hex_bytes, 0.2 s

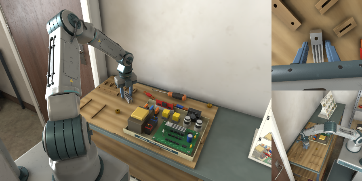R -67 670 915, 0 100 0, 91 0 42, 38. Base. Camera 702, -1 57 82, 100 2 0

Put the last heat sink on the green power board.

800800800800800800FF1800800800
